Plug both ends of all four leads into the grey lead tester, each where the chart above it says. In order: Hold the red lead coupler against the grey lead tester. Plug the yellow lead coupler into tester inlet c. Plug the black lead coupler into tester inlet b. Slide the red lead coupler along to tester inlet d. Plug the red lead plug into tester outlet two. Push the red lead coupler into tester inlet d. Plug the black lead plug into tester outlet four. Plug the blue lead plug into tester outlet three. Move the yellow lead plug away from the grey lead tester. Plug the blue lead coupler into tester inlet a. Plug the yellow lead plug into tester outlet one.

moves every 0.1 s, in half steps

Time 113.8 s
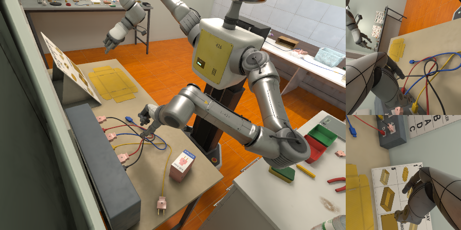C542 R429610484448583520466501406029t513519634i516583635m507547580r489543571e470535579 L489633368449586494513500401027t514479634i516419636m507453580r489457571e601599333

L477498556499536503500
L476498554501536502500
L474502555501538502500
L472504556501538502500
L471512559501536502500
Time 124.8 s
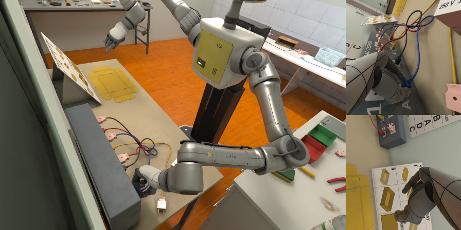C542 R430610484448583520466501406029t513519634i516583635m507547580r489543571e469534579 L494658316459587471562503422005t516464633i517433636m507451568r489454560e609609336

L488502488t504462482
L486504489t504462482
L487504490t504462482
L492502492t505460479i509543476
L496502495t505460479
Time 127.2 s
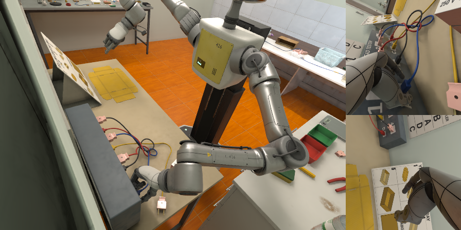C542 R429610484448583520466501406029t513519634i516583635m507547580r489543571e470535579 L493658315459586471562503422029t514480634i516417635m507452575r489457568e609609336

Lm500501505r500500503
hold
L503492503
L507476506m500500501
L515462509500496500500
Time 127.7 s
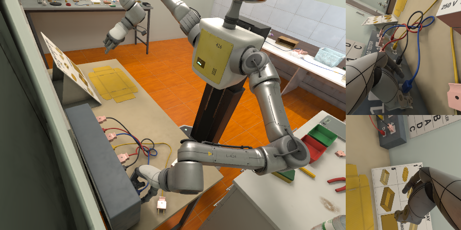C542 R429610484448583520466501406029t513519634i516583635m507547580r489543571e469535579 L493657316459586471562503422032t513483634i516415635m507453580r489457571e610608336

L528460509500484500500e535470495
L539466509498476501500e549472498
L543484507498470501500
L540500506498466501500
L536506502496464502500
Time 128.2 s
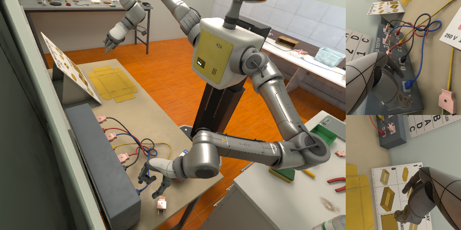C542 R430610484448583520466501406029t513519634i516583635m507547580r489543571e470535579 L503649317467586461578502438032t513483634i516415635m507453580r489457571e623603336

L532506499496464502500
L532506499496464500500
L532506499496466500500
L533508496496468502500
L533512496498472501500
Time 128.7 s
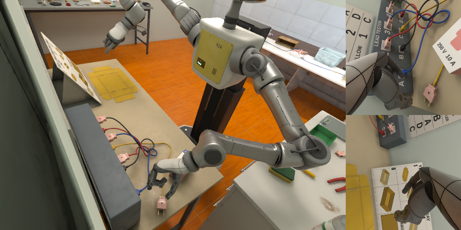C542 R429610484448583520466501406029t513519634i516583635m507547580r489543571e469534579 L513651316481584450594501467032t513483634i516415635m507453580r489457571e631611340

L528512499497480499500
L518508501497488499500
L509504500497494499500
hold
hold
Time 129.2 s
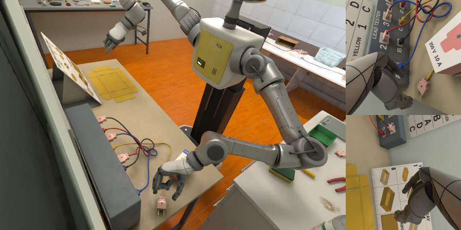C542 R429610484448583520466501406029t513519634i516583635m507547580r489543571e469534579 L517654316487584447597501477032t513483634i516415635m507453580r489457571e633614342

L501498502
hold
hold
L502498504
L500498504
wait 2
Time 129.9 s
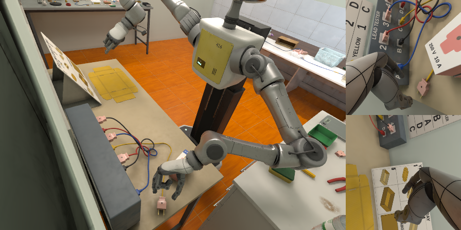C542 R429610484448583520466501406029t513519634i516583635m507547580r489543571e469534579 L517654316487584447597500477032t513483634i516415635m507453580r489457571e633615342

L501514497
L499530494
L500542491
L500548489
L499544494
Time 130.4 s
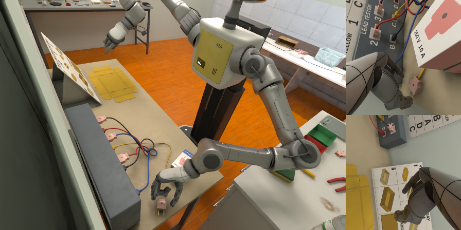C542 R429610484448583520466501406029t513519634i516583635m507547580r489543571e469534579 L517664314487584447597500477032t513483634i516415635m507453580r489457571e632619344

L500536500500502500500
L503528501
L501522502
L501512502
hold
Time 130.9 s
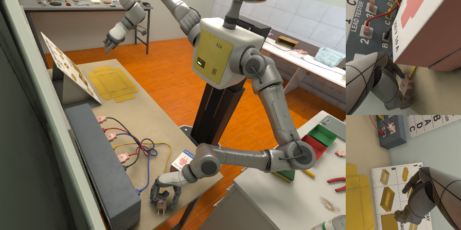C542 R429610484448583520466501406029t513519634i516583635m507547580r489543571e469534579 L516670314487584447597500476032t513483634i516415635m507453580r489457571e632623346

hold
L500498500
L500496500
hold
L503496501
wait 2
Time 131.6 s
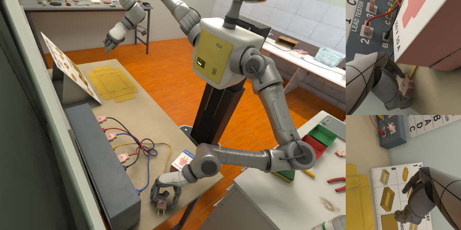C542 R429610484448583520466501406029t513519634i516583635m507547580r489543571e469534579 L517670314487584447597500476032t513483634i516415635m507453580r489457571e632623346

Lt500499500i500502500
Lt501496500i500505500
Li500505500
Li500505500
Lt500497500i500505500
Lt500497500i500505500
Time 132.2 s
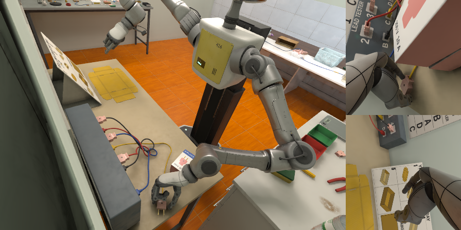C542 R429610484448583520466501406029t513519634i516583635m507547580r489543571e469534579 L517670314487584447597500476025t514479634i516422635m507453580r489457571e632623346

Lt500497500i500505500
Lt501497500i500505500
Lt501497500i500505500
Lt500497501i500506500
Lt500494499i501508498
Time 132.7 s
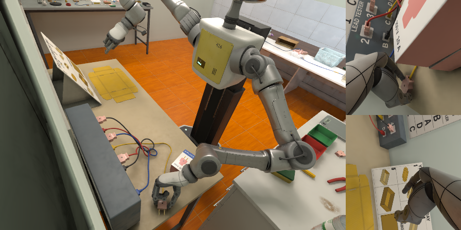C542 R429610484448583520466501406029t513519634i516583635m507547580r489543571e469534579 L517670314487584447597500476019t514476634i516428636m507453580r489457571e632623346

Lt502477494i504523492m500500497r500500498
Lt504461485i507536483r500500497
Lt505457482i507539480m500500496r500500497
Lt505456481i507540479m500500497r500500497
L501496502t505457481m500500497r500500497
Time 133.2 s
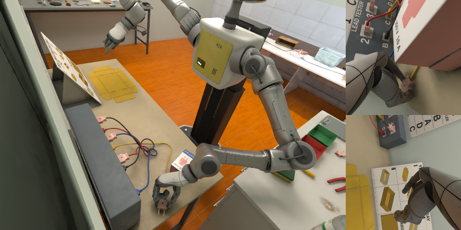C542 R429610484448583520466501406029t513519634i516583635m507547580r489543571e469534579 L517670314487584447597500476015t515473634i517430635m507453576r489457568e632623346

L501486502t505457481i508541479m500500497r500500497
L498474501t505458482m500500497r500500497
L496458502t505458482m500500497r500499497
L495444502t505458481m500500497r500499497
L493430503500502500500t505458481m500500497
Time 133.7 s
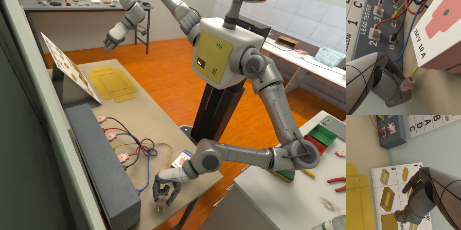C542 R429610484448583520466501406029t513519634i516583635m507547580r489543571e469534579 L516661314487584447597500476015t515473634i516430635m507453571r489456563e631619343

L488418503500506500500t505458481m500500497r500499498
L483416505500510500500t505458481m500499498
L478422510500518500500t505458482m500499498r500499499
L477442517500526500500t505458482r500498499
L477462523500532500500t505458482
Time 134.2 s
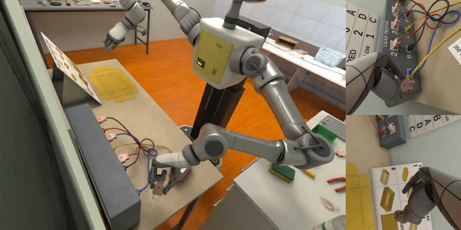C542 R429610484448583520466501406029t513519634i516583635m507547580r489543571e469534579 L510642316480583449593500463015t515472634i516430635m507452568r489454561e628604337

L480476524500534500500t505458482
L483484521503534501500t504458482
L488492516503534501500t504458482
L491496515502534499500t504458482
L492498512500534500500t504458481
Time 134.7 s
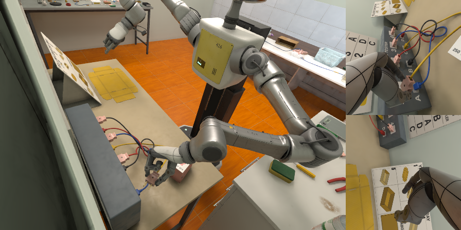C542 R429610484448583520466501406029t513519634i516583635m507547580r489543571e469534579 L505638321466584457579500438015t515472634i516430635m507452567r489453560e626596335

L492500508500532500500t504458481
L491502504502528499500t504458482
L488504499502522499500t504458482
L484504494500514500500t504458481
L483504492500508500500t504458481
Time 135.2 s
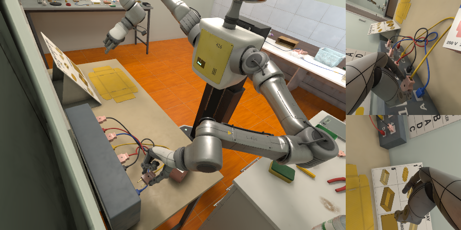C542 R429610484448583520466501406029t513519634i516583635m507547580r489543571e469534579 L501639321456584467560500420015t515472634i516430635m507452567r489453560e620596334

L489502494t504458481
Lt504458482
L503498501500500500500t504458482
Lt504458481
Lt504458481
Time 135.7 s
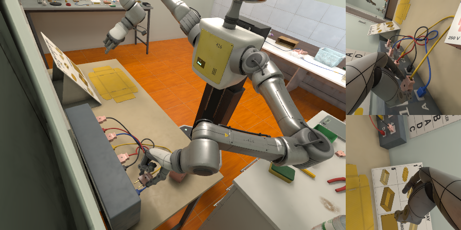C542 R429610484448583520466501406029t513519634i516583635m507547580r489543571e469535579 L499640320456584468558500419015t515472634i516430635m507452567r489453560e618597333

Lt504458481
Lt504458481
Lt504458481
L501498502500504500500t504458482
L500498500501510497500t504458482
L497498499501514497500t504458481
L497498499501516497500t504458481
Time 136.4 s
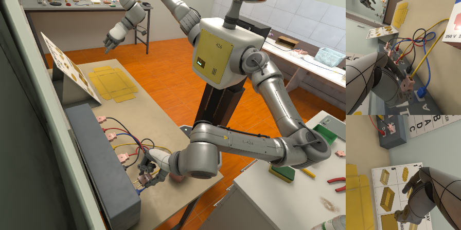C542 R429610484448583520466501406029t513519634i516583635m507547580r489543571e469534579 L498640320454585472552500414015t515472634i516430635m507452567r489453560e616597333

L500498500501514497500t504458481
L500496500501512497500t503458481
Lt503458481
Lt503458481
Lt503458481
Lt503458481
Lt503458481
L499500498t503458481
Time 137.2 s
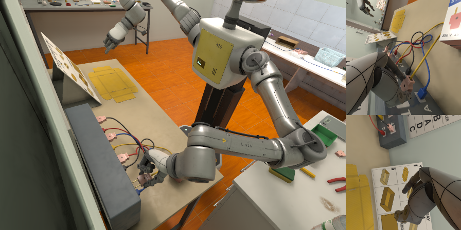C542 R429610484448583520466501406029t513519634i516583635m507547580r489543571e469535579 L498640320454585476546500411015t515472634i516430635m507452567r489453560e613598333

L496500495499500498500t503458481
L493500494t503458481
L493500494t503458481
L493498494t503458481
L493496494t503458481
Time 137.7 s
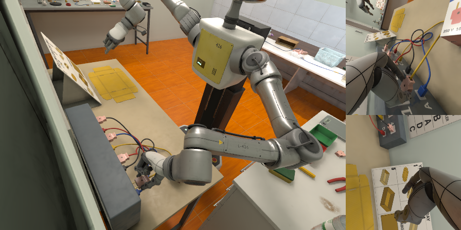C542 R429610484448583520466501406029t513519634i516583635m507547580r489543571e469535579 L496641318455586476546499411015t515472634i516430635m507452567r489453560e610598333

L493496494t503458481
L493498494t503458481
L494500496t503458481
Lt503458482
Lt503459482
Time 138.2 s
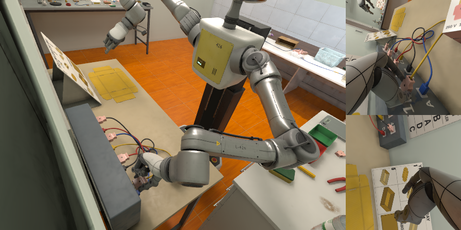C542 R430610484448583520466501406029t513519634i516583635m507547580r489543571e469534579 L494640317454586476546499411015t515472634i516429635m507452567r489453560e608599333

L500498500t503459482
Lt503459482
L497498497t503458482
L493496494t503458482
L490498493t503458482
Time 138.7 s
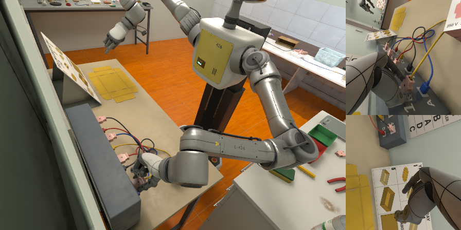C542 R430610484448583520466501406029t513519634i516583635m507547580r489543571e469534579 L494640317454586476546499411015t515472634i516429635m507452567r489453560e607599333

L490498493t502459482
L490498493t502459482
L490500491t502459482
L489502490t502459482
L486502489t502459482
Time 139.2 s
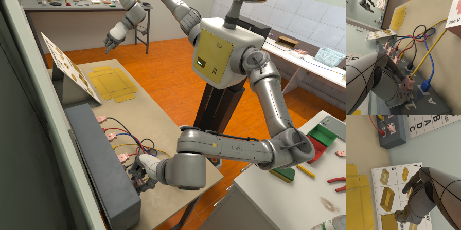C542 R430610484448583520466501406029t513519634i516583635m507547580r489543571e469534579 L492640315455586476546499411015t515472634i516429635m507452567r489453560e605599333

L490502493t502459482
L497502499t505459482
L502502499t505459482
L503500503t505459482
L503500503t505459482
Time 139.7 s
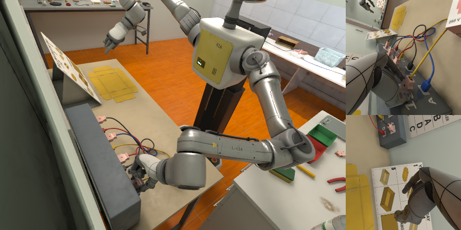C542 R429610484448583520466501406029t513519634i516583635m507547580r489543571e469534579 L492640315454586476546499411015t515472634i516429635m507452567r489453560e605599333

L503500503t505459482
Lt505459482
Lt505459482
Lt504464486i507537484
Lt501484496i502516495
Lt500501500i500499500
hold
Li500499500
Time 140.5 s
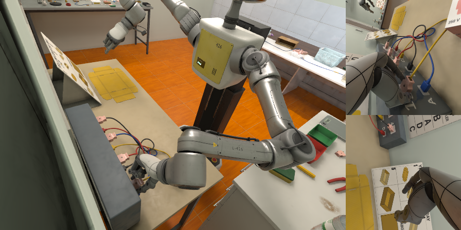C542 R429610484448583520466501406029t513519634i516583635m507547580r489543571e470535579 L492641315454586476546499411019t514474634i516427635m507452567r489453560e606599333

Lt500500499
Lt500501500i500499500
Lt499505500i500495500m500501503r500501502
Lt499508500i501490500m500501506r500503506
Lt499509500i501488500m499500508r500503507
Li500493500m499500507r500502507
Lm500500506r500501505
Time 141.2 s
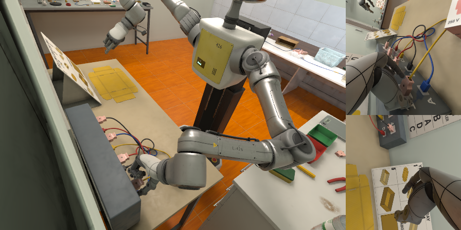C542 R429610484448583520466501406029t513519634i516583635m507547580r489543571e470535579 L492641315455586476546499411033t513483634i517415635m507453576r489456567e606599333

Lm500500504
L506484504r500500502
L510466509t500500501m500500501
L523448518m500500501
L539438529e537462495
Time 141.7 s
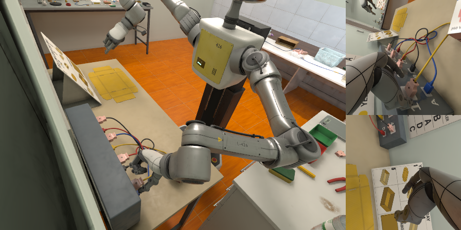C542 R429610484448583520466501406029t513519634i516583635m507547580r489543571e470535579 L495634317454586475546499411034t513484634i516414635m507453580r489457571e609596332

L552436538e554456498
L562438545e563456503
L568440549
L568442551
L563444549
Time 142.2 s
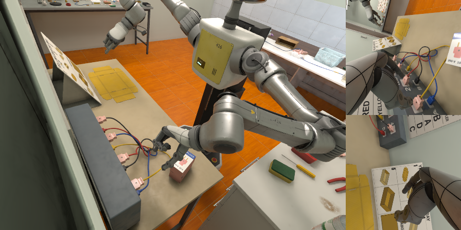C542 R430610484448583520466501406029t513519634i516583635m507547580r489543571e470535579 L511618329454585475546498411034t513484634i516415635m507453580r489457571e627582334

L554452544
L541464534
L529474522
L516486511
hold
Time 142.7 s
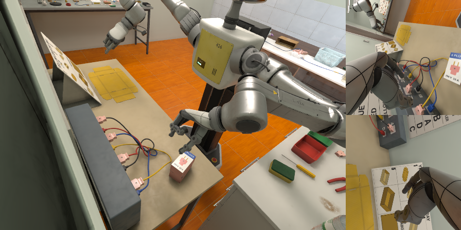C542 R429610484448583520466501406029t513519634i516583635m507547580r489543571e469535579 L521609336454585475546499411034t513484634i516415635m507453580r489457571e638573337

L503498501502500499500
hold
hold
hold
hold
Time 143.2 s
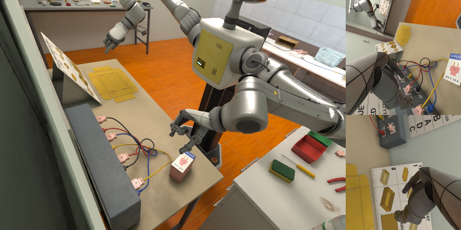C542 R429610484448583520466501406029t513519634i516583635m507547580r489543571e469535579 L521609336455586476546499411034t513484634i516415635m507453580r489457571e638573337

hold
hold
hold
hold
hold
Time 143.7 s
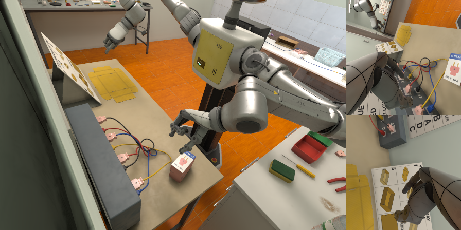C542 R429610484448583520466501406029t513519634i516583635m507547580r489543571e470535579 L521609336455586476546499411034t513484634i516415635m507453580r489457571e638573337

done
